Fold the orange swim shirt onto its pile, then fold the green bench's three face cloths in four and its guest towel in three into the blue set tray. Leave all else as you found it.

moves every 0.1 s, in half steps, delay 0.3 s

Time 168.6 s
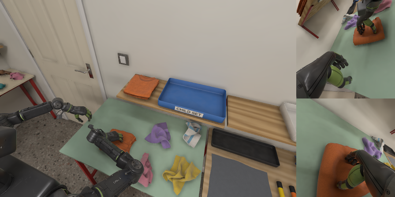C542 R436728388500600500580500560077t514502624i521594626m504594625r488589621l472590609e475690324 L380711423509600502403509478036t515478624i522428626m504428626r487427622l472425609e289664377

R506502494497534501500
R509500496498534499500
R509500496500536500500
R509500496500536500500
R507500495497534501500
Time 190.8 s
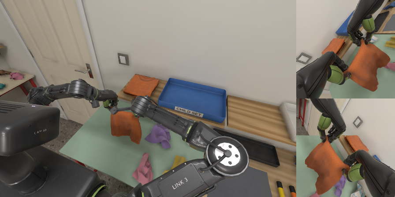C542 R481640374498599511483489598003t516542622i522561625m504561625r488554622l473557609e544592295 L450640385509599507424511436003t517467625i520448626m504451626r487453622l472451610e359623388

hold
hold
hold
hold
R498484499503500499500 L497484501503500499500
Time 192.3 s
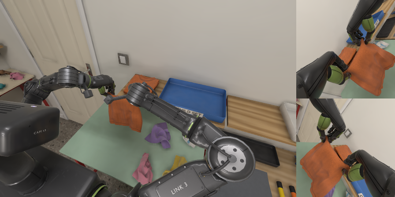C542 R481614379504595530481471594003t516543622i522561625m504561626r488554622l473557609e541583291 L450614389515595527426529440003t517467625i520448626m504451627r487453622l472451610e362610388

R507426529523500492500e488480500 L505426528523500492500
R510438540522500494500t503520491e488488509 L510438540523500492500
R515450552522500494500m501491496 L515452552523500492500
R520460562522502494500 L519460561522500494500
R521464565522500494500 L520464566522500494500e506500501
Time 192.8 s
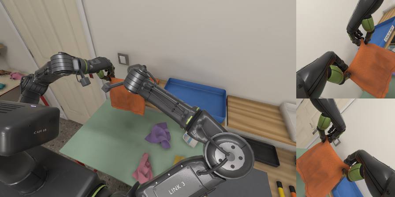C542 R484593390511586550478453586003t516543622i522561626m504561626r488554622l473557609e538578292 L453593400522585547429547448003t517467624i520448626m504450627r487453622l472451610e363603386

R523468566520500493500i498483494 L522468567520500493500e503504502
R523474566519500495500 L522474567518500492500
R524482568515500497500 L523484570515500494500
R526492572511500497500m500490496l500499500e485510540 L526494572511500497500
R527498575508500498500 L527498575508500498500
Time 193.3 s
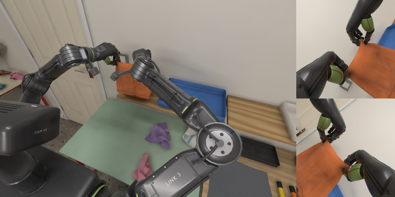C542 R490585407516576563475441577003t516544622i522562626m504561626r488554622l473557609e536580299 L459585417526576560432558456003t517467624i520448626m504450627r487453622l472451610e365603387

R529498576508500498500 L527500575507500495500
R528500573508500498500r500499500 L527500575507500495500
R528500573508500498500 L525502574508502498500
R527500575e465514551 L525502574
R525502574e457514552 L525504574504500497500
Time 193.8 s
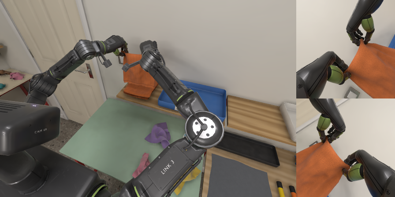C542 R498584427518571568474436573003t516544622i522562626m504561626r488554622l473556609e531583311 L467584438528570565433563461003t517467624i520448626m504450627r487453622l472451610e373606388

R524504568503500499500e456518554 L524504568
R521504560504500500500 L520504559503500499500
R516502545 L516502545503500499500
R511502529 L510502531
R507500513 L504500514
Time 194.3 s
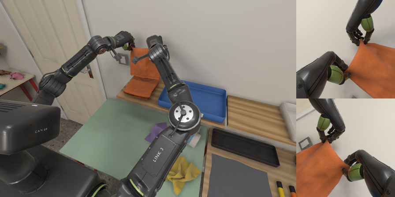C542 R505585448518569570473435571003t516544622i522562626m504561626r488553622l473556609e521587324 L475585458529568567433565463003t517467624i520448626m504450627r487453622l472451610e384605387

hold
hold
L499500497
hold
R499498497
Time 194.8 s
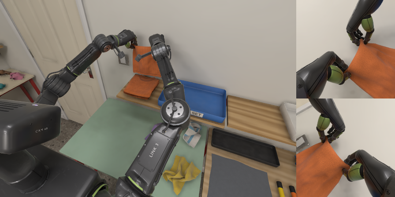C542 R507585451518568571473434570003t516544622i522562626m504561626r488553622l473556609e517589328 L476585462529568567434565463003t517467624i520448626m504450627r487453622l472451610e388604386

hold
hold
R498498495
hold
hold
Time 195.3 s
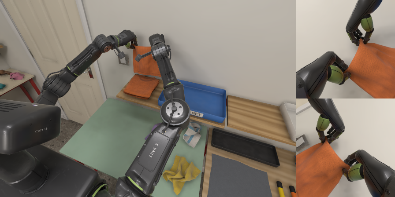C542 R507585451518568571473434570003t516544622i522562626m504561626r488553622l473556609e517589328 L476585462529568567434565463003t517467624i520448626m504450627r487453622l472451610e388604386

hold
hold
hold
hold
hold
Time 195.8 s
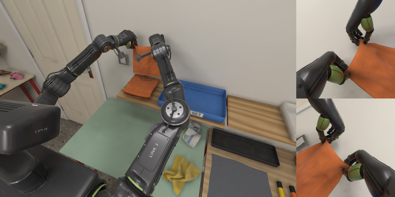C542 R507585451518568571473434570003t516544622i522562626m504561626r488553622l473556609e517589328 L476585462529568567434565463003t517467624i520448626m504450627r487453622l472451610e388604386

hold
hold
hold
hold
hold
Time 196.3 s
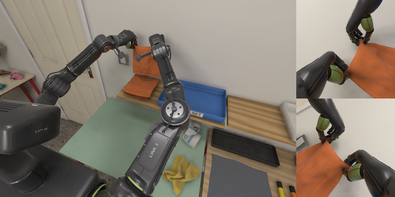C542 R507585451518568571473434570003t516544622i522562626m504561626r488553622l473556609e517589328 L476585462529568567434565463003t517467624i520448626m504450627r487453622l472451610e388604386

hold
R499500502501500498500 L499498502503500499500
R500502509 L501502510
R501504519503500499500 L503506520503500499500
R502506526505500498500 L503508527503500499500
R502510529505502498500 L501510531505500498500
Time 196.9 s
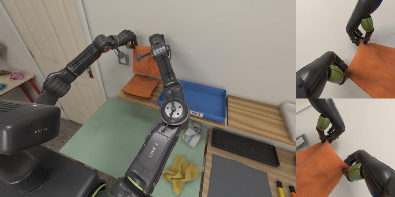C542 R507585453519568571473434570003t516544622i522562626m504561626r488553622l473556609e516590329 L477586464530567568434566464003t517467624i520448626m504450627r487453622l472451610e389604386

R502512526504502497500 L503514527
R501522514 L500524516
R500534500 L499534502
R498536487 L497538489
R496536479502500501500 L495534481e475528509
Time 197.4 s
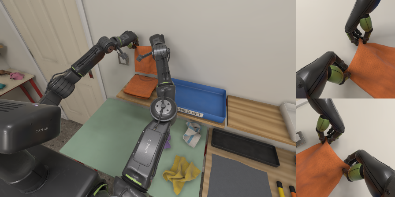C542 R508591461520566573472433569003t516544622i522562626m504561626r488553622l473556609e508595336 L478591471530565570435567466003t517467624i520448626m504450627r487453622l472451610e393606385

R494536474e536496477 L492534477e470526508
R492534470 L491532475
R491530467 L491530472
R489534466 L489530471
R491532467 L490528469
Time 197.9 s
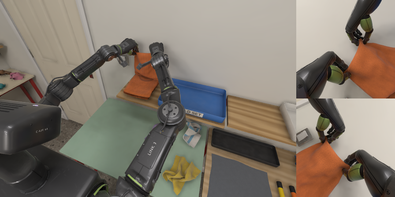C542 R507599457520565573472432568003t516544622i522562626m504561626r488553622l473556609e517595331 L477600467530565570435567466003t517467624i520448626m504450627r487453622l472451610e386614388

R491530467 L490530469
R492526470 L491526472
R492522473 L491522475
R494516478 L493516480
R494510485 L494512485
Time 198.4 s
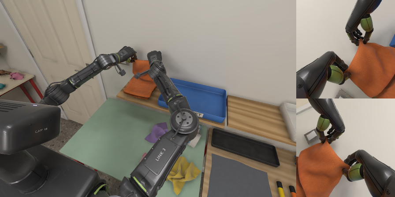C542 R504608449520565573472432568003t516544622i522562626m504561626r488553622l473556609e527601325 L474609459530565570435567466003t517467624i520448626m504450627r487453622l472451610e378622389

R498506492
hold
hold
hold
hold
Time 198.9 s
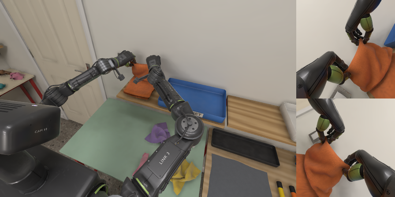C542 R504611446520565573472432568003t516544622i522562626m504561626r488553622l473556609e529604324 L473611457530565570434567466003t517467624i520448626m504450627r487453622l472451610e376624389

hold
R496500491 L496500491
R495502484 L494502485
R492506477 L491506479
R491508472 L488508473
R488510468e514508487 L486510467503498499500
R487512465e515506485 L487512465
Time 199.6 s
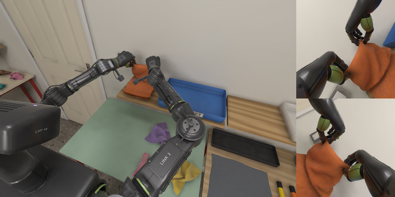C542 R502612443520565573472432568003t516544622i522562626m504561626r488553622l473556609e531605322 L472612454530565570434567466003t517467624i520448626m504450627r487453622l472451610e374625389

R487512465 L486514467500500500500
R487514465 L486510467e480506498
R489514466 L487514465
R489516466 L489518466
R491520467 L488520468
